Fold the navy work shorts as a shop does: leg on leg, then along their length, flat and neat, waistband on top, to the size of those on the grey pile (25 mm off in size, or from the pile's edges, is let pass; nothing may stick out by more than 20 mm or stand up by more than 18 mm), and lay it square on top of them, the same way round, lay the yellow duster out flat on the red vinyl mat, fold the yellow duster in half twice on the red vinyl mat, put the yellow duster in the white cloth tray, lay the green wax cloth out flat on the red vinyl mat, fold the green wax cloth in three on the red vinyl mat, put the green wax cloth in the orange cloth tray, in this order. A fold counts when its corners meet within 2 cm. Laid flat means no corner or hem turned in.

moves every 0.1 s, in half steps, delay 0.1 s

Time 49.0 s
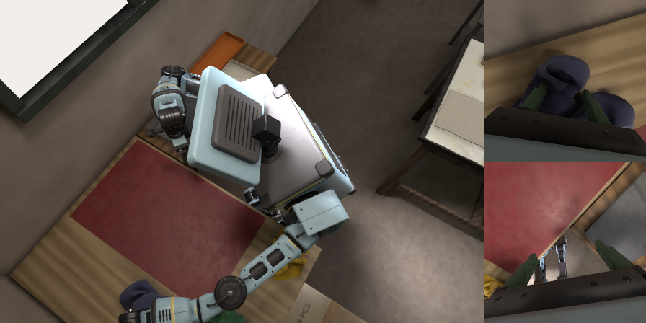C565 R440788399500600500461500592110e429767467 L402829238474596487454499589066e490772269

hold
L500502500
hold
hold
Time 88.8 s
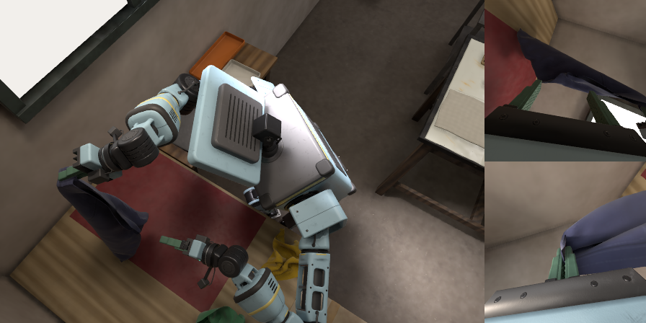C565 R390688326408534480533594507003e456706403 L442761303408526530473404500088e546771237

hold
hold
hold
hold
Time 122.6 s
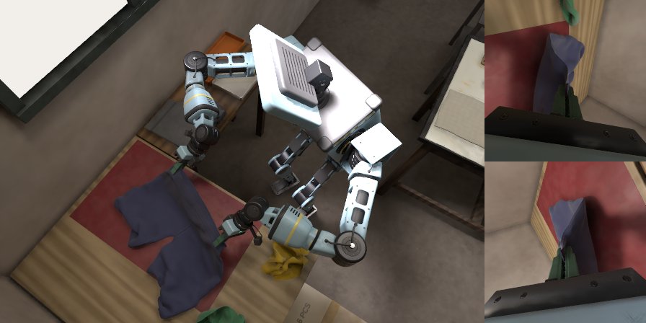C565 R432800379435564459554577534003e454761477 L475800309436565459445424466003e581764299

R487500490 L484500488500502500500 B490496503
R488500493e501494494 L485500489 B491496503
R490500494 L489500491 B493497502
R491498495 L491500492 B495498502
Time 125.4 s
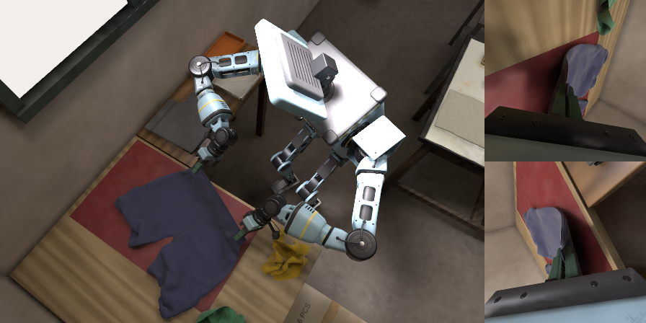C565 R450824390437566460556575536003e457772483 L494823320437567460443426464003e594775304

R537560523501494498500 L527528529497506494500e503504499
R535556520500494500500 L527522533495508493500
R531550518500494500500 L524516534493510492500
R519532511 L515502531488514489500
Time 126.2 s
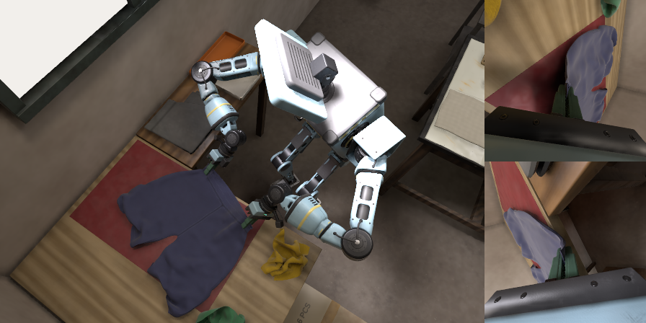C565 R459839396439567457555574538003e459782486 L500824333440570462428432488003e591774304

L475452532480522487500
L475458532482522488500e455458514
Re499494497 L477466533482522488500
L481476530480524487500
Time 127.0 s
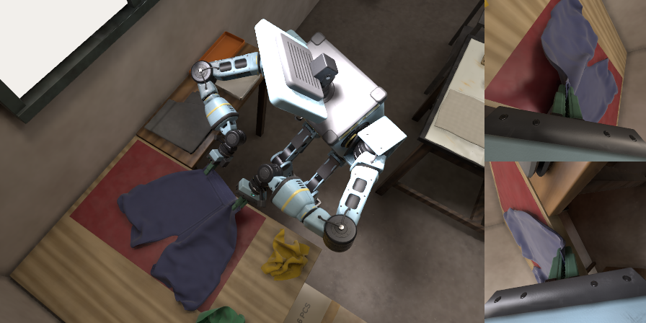C565 R459839396439567457555574538003e458781486 L490811347440571462420450533003e574760310

L483490527482524488500
L483490530482522488500
L484492528481522489500
L483492527479524488500
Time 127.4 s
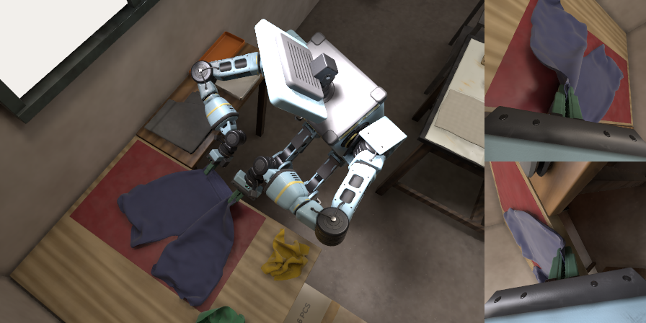C565 R459839396439567457555574538003e458781486 L487809353440571462423464553003e568756314

L484494525482524488500
L483496527482522488500
L484498528482522488500
L487498523484518491500
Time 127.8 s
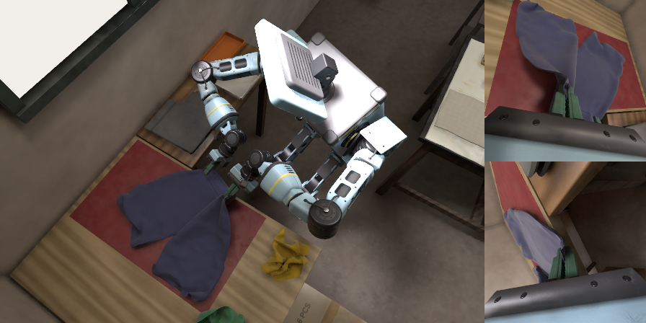C565 R459839396439567457555574538003e458781486 L483808359440571462432480570003e562752319

L492498514490512494500
L496500507495508497500
L499500502
hold
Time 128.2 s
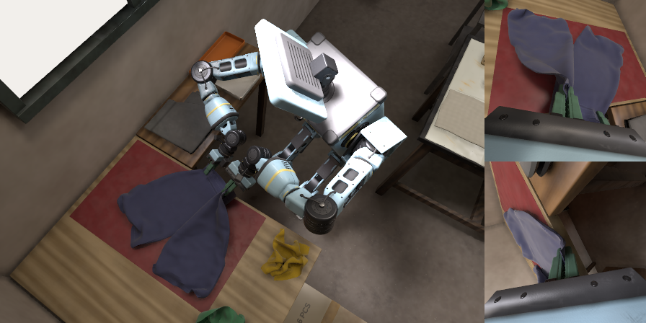C565 R459839396439567457555574538003e458781486 L481808361440571462437487577003e558750322

hold
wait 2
R500502500500500500524
hold
hold
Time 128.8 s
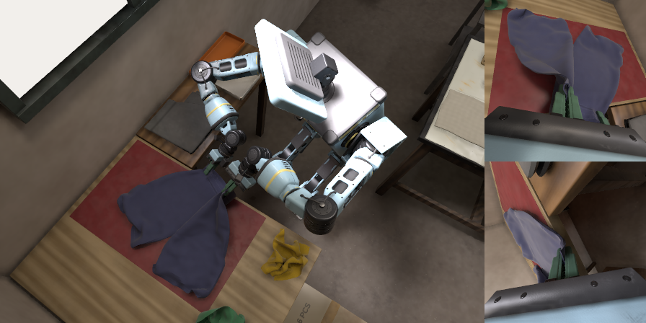C565 R459840396439567457555575538011e459781486 L481808361440571463437487577003e559750322

hold
hold
L500500500498500499500
hold
hold
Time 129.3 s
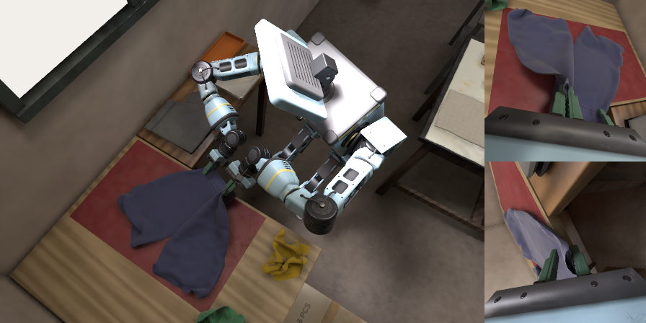C565 R459840396439567457555574538027e459781486 L481808361440571462437488577003e558750322

hold
R511492509503498499506 L496498507497504498500
R523484520504496497517 L492496514492510493500
R530474533503496495500 L487496523487516490500
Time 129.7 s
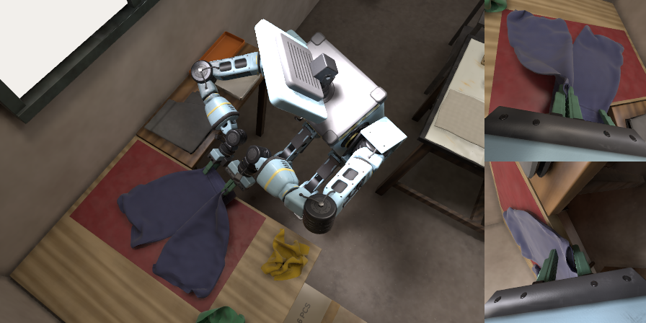C565 R461838397440568457554574540037e458781486 L481808362440571462438490578003e558749323

R532468541504496493503 L484498528484522488500
R523462549506494494500 L483500530482524488500
R509460553506496494503 L484502528481522489500
R495460559506496494500e504460571 L484506528481522489500
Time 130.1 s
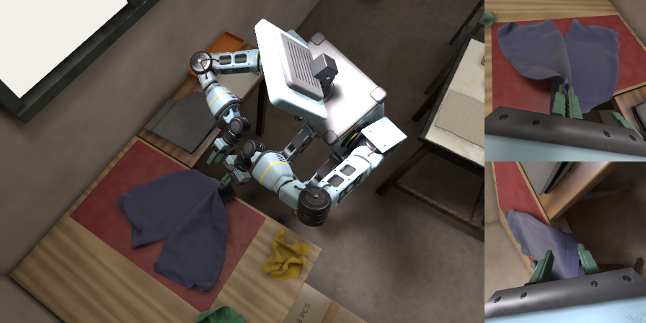C565 R466831407445571457556570544050e458777494 L477808368441571463451505587003e553747328

R483460564505496496503 L483508527482522488500
R475462566503496495500 L483510527482522488500
R469466563503496495503 L483512527481522489500
R469474556505496496500 L484512525481524489500
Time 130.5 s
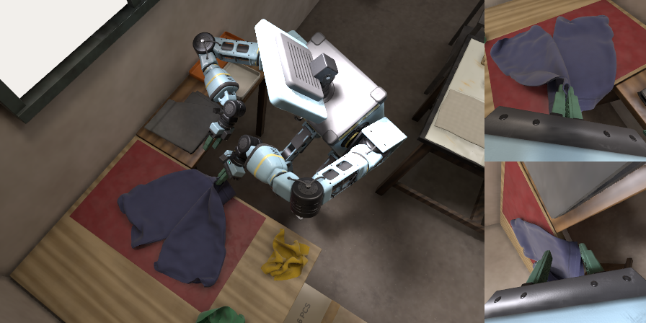C565 R462822421449575458557566548056e460769512 L473810374441571462467522592003e548745334

R471478548 L485512526481524489500
R471482543502498497500 L485514526481522489500
R468484544502496497500 L485516526481522489500
R467486543501496498500 L485518526479522488500
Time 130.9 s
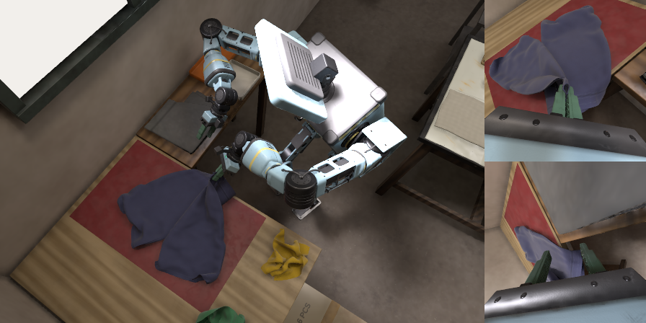C565 R455818431452577458558564551056e467765528 L470813379440570462486538592003e544744341

R467486539501496498504 L486520524481522489500
R470490534503496499500 L485522523481522489500
R475494528503496499500 L486522522483520490500
R486496517 L491514516489514491500e490520510
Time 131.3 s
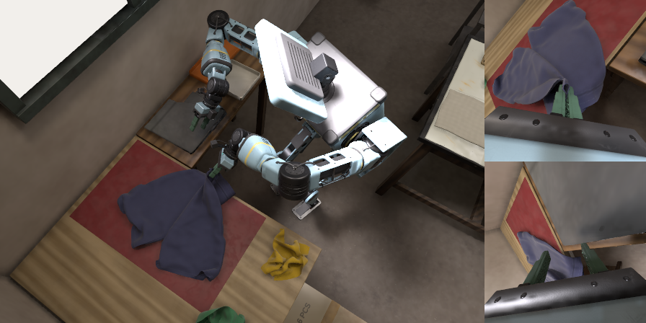C565 R449815439454578457557563554060e474764539 L466818384440570461505551586003e540745348

Le499538486
Re500496500 Le502548476
Le504552477
R497498501 L497500501497502501500e502542488
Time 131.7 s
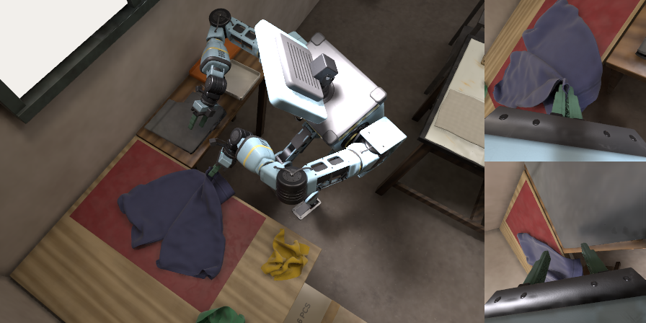C565 R447815441455578457556562554060e476764541 L466819386440570462509554584003e539752347

R496502507501498498500 L493514512489510496500
R493498508 L488522518482518492500
R497500505500498500500 L487528523481522489500
L487528523481522489500
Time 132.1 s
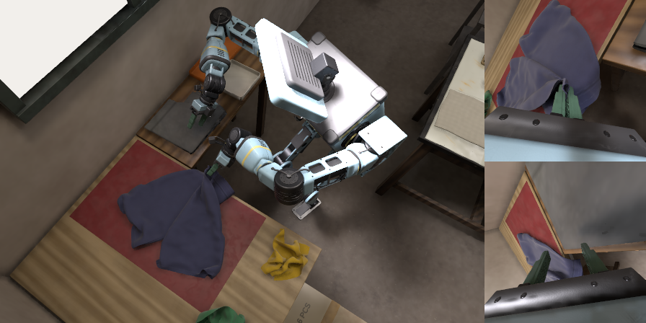C565 R446815442455579457556562555060e477763542 L464822388440569461519561577003e537758348

L487532523478522490500
L488536521478522490500e488520530
L488538521480522491500e491530525
L489536519482522492500
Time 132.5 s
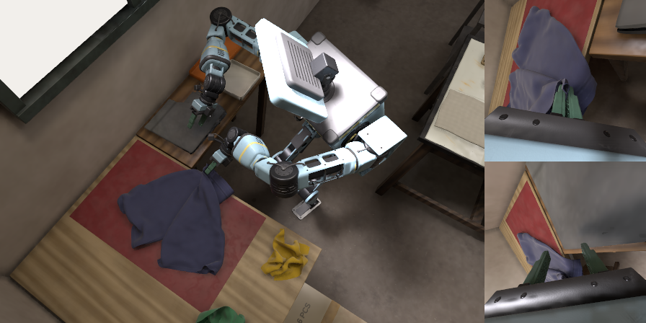C565 R446815442455578457556562555060e477763542 L461830393439568460536569562003e534761356

L491530516484518491500
L494522510490510494500
L497510505495506497500
hold
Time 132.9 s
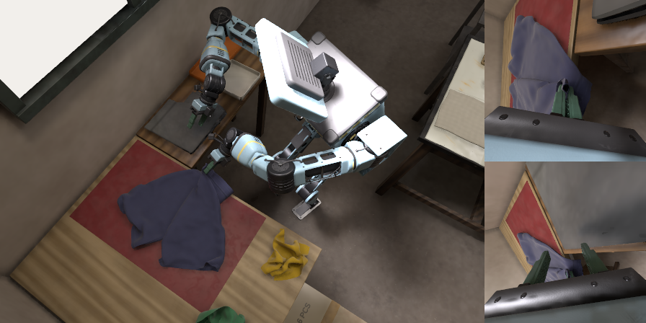C565 R446815442455578457556562555060e477763542 L459836396438567460546573551003e533764361

hold
hold
L508506502493500505500
L513512505486500508500e497524510
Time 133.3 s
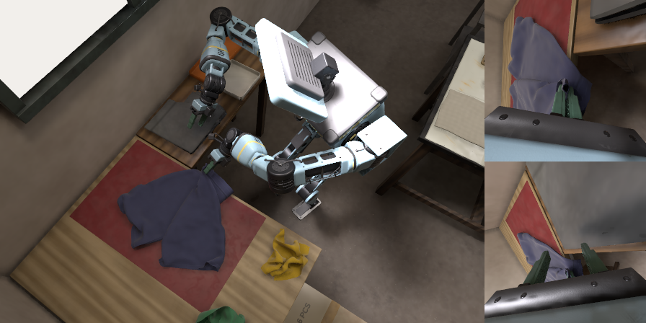C565 R446815442455578457556562555060e477763542 L459836396437567460546574550003e533764361

L517516507483500509500e498540508
L515514506484500507500e501540507
L510506503
L503502502
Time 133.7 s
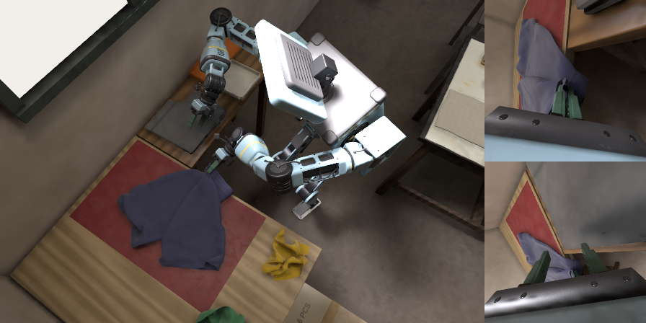C565 R446814442455578457556562555060e477764542 L463839397433558453542581541003e532771363

L502502501499500502500
hold
L500500500500500500500
L500500500501500498521
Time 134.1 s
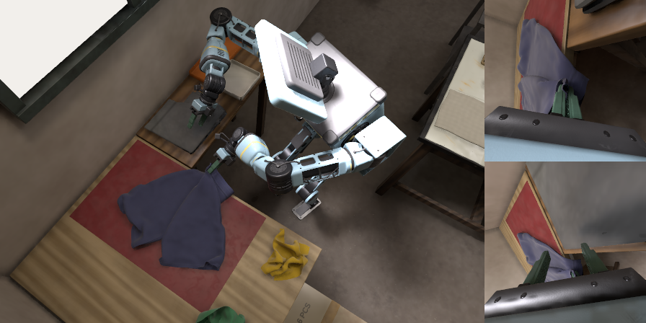C565 R446815442455578457556562555060e477763542 L463839397433557452541582540003e532772363

hold
hold
hold
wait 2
L512490511502498501500
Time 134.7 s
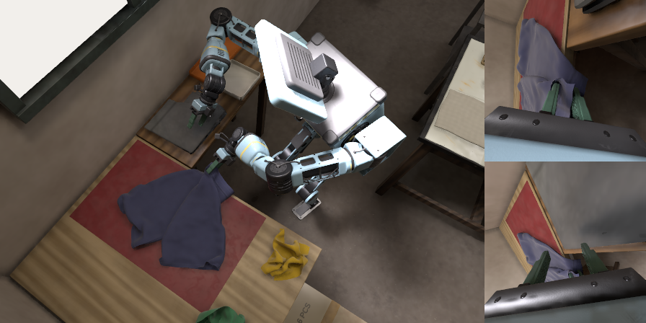C565 R446815442455578457556562555060e477763542 L463839397433558453541581541024e532772363

L527478522504496500508
L541466532509496500500
L552460534512492500508e501488494
L546460516519486504500
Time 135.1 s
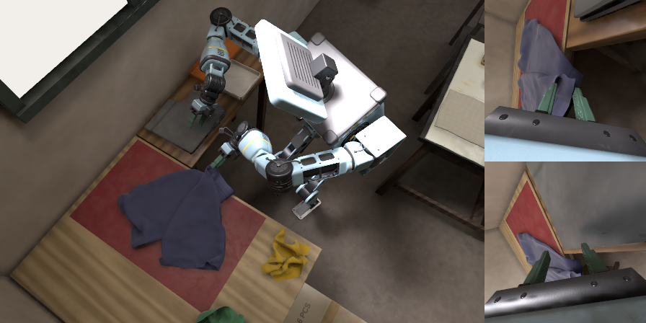C565 R446815442455578457556562555060e477763542 L470833403434560454540579546035e532769363

L532468495523480508503
L526474482525476512500
L524476481525476512500
L526476482524478514500e510494469
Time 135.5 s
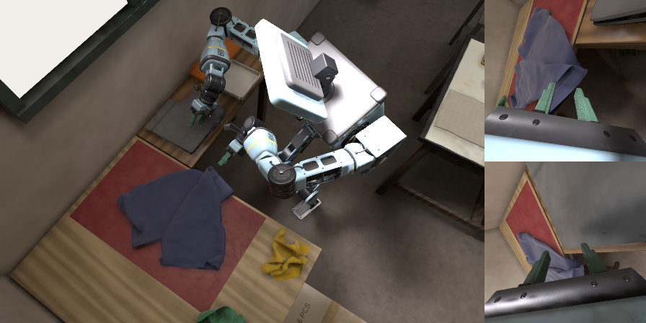C565 R446815442455578457556562555060e477763542 L477826402437563455526572564038e534769357

L527478481524478514504e508480473
L527478481525476512500e510472474
L527480481525476512500e511472476
L526482482525478512500e511470476
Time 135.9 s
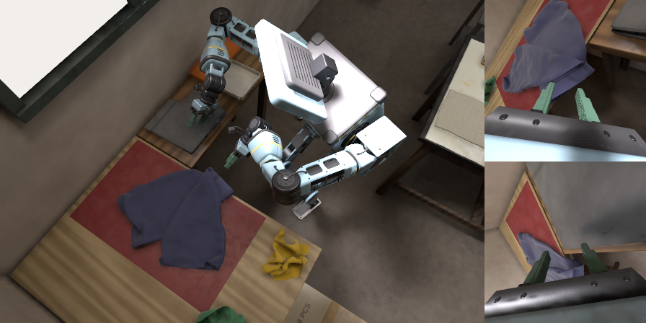C565 R446814442455578457556562555060e477763542 L483821398438565456507560580042e536765351

L524486481524478511505e512476475
L524486481524478511500
L524488481525476512500e516492472
L524492481525476512500
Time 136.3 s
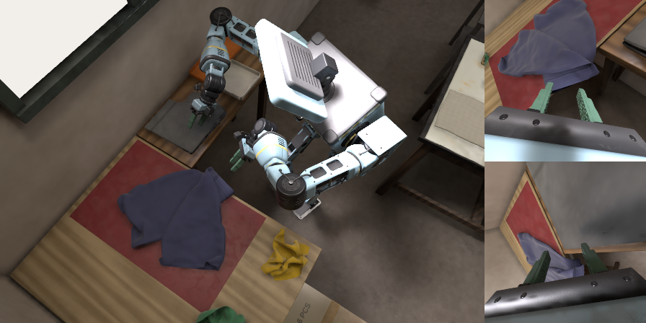C565 R446815442455578457556562555060e477763542 L489818394439568459488543589047e539761345

L522494480524478514504e516494472
L522500480525478512500
L521498482525478512500
L520500484525478512500e519502474
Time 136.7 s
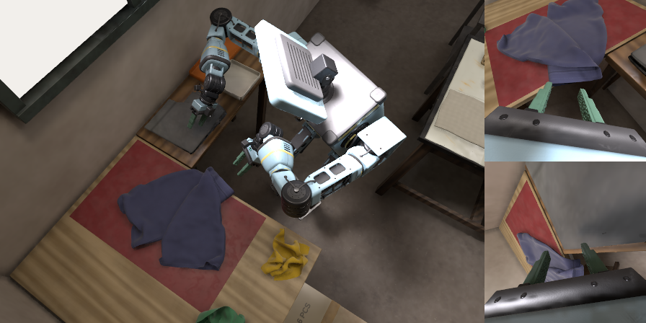C565 R446815442455578457556562555060e477764542 L494817390440570462468523592051e543760338

L520502481524478511500e518490476
L518500480526478510500
L518502480526478510503
R498498499 L518500480525476512500
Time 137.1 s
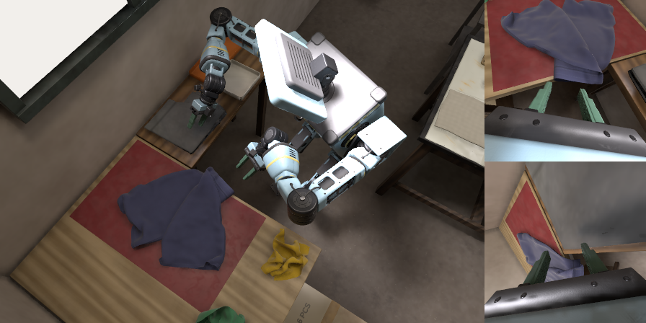C565 R446815442456578457556562555060e477763542 L498817386439572466452501588051e547761332

L518502480525476512500
L516500479525478512500
L516500479526478510500
L514500478526478510500
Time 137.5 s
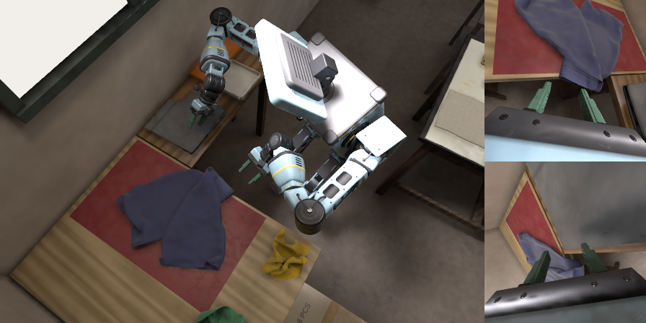C565 R446815442455578457556562555060e477763542 L502817381439573469438480576054e554766325

L513502477525478512503
L513502477524478511500
L513500477524478511500
L511500476525478512500
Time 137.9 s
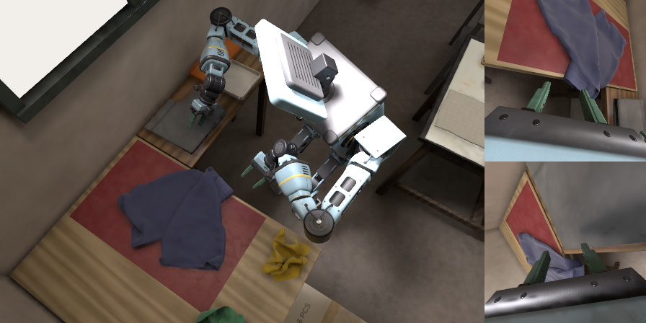C565 R446815442455578457556562555060e477763542 L505817376438573473429461559057e561772319

L511500476525478512500
L511500476525478512500
L510498478525478512503
L508500477525478512500
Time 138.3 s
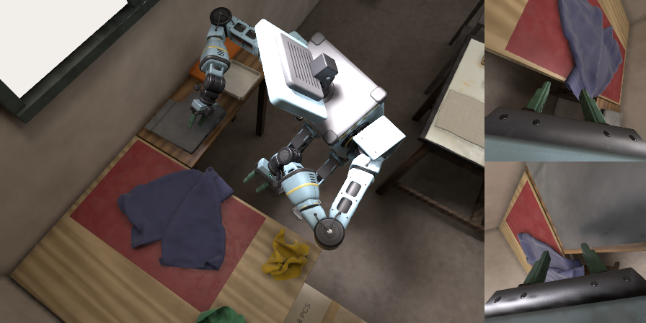C565 R446815442455578457556562555060e477763542 L507817371435572476425445537058e571777313

L508500477525478512500
L506500481520482509500
L504500484515488506500
L502500492
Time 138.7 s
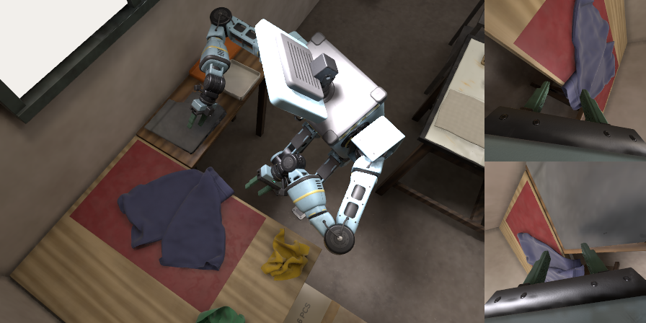C565 R446815442455578457556562555060e477763542 L509817367433571479426435515060e579781310

L501498498502498501500
hold
hold
hold
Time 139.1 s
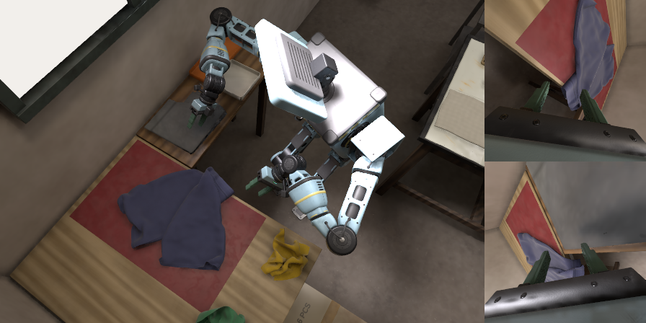C565 R446815442455578457556562555060e477763542 L509817366433571479426434513060e581782309

R504500497499500497500
R509504491496498495500
R518506485493496492500
R529510477492496486500
R539512467487494482500
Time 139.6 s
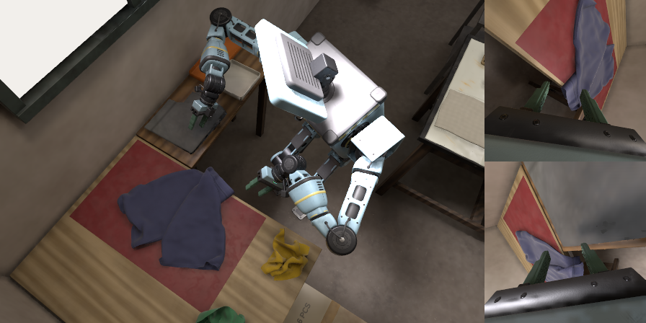C565 R448815440459579454557561554060e477763542 L509817366433571479426434513060e581782309

R548512458484494475500
R558510454480494470500
R566508452478494465500e488498484
R575504448475494459500
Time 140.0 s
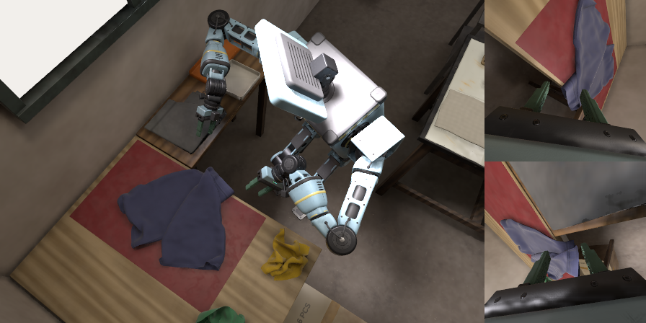C565 R459818431475579444566556550060e474764539 L509817366433571479426434513060e581781309

R580498444473496455500
R584492444473498450500e484502480 L500502500
R586482445471500445500
R581474445470504442500e483504477
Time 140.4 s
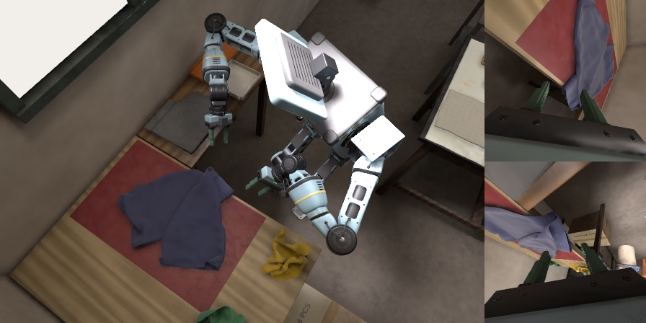C565 R476818420503570429581540543060e471765535 L509817366433571479426434513060e581781309

R578466447471508438500 Le498494499
R569458449473510434500e483506470
R557454452475514431500
R541454454477518430500e484510468
